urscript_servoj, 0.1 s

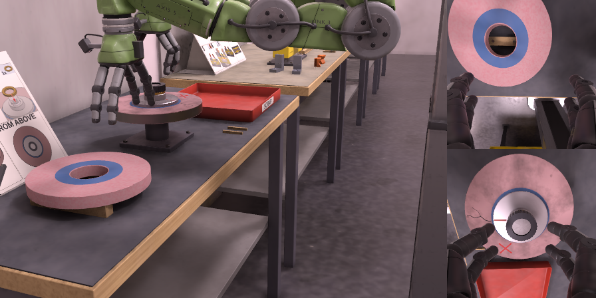R joints -22 41 24 55 100 165 121, 616 0 206, 5 -5 -100, 100 5 4, 72, tips 18 -44 147, 18 44 147, -18 44 147, -18 -44 147. L joints 15 -9 91 30 120 148 -165, 511 311 181, 0 0 -100, 0 -100 0, 126, tips 18 74 147, 18 -74 147, -18 -74 147, -18 74 147. Torso joints 764. Base. Camera -55 1180 439, 36 -88 -33, -93 -37 -2
servoj([-0.3808, 0.7196, 0.4206, 0.9560, 1.7489, 2.8885, 2.1192]) # right
rq_move(110) # right
set_thumb([0.018, -0.044, 0.147]) # right
set_index([0.018, 0.044, 0.147]) # right
set_middle([-0.018, 0.044, 0.147]) # right
set_ring([-0.018, -0.044, 0.147]) # right
servoj([0.2599, -0.1521, 1.5938, 0.5296, 2.0967, 2.5806, -2.8774]) # left
rq_move(0) # left
set_thumb([0.018, 0.074, 0.147]) # left
set_index([0.018, -0.074, 0.147]) # left
set_middle([-0.018, -0.074, 0.147]) # left
set_ring([-0.018, 0.074, 0.147]) # left
set_torso([0.764])
set_base([0.000, 0.000, 0.0000])

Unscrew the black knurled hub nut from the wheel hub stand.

servoj([-0.3669, 0.7485, 0.3437, 0.9932, 1.7850, 2.8899, 2.2448]) # right
set_index([0.018, 0.043, 0.147]) # right
set_middle([-0.018, 0.043, 0.147]) # right
set_ring([-0.018, -0.043, 0.147]) # right
servoj([0.2600, -0.1516, 1.5938, 0.5288, 2.0966, 2.5809, -2.8778]) # left
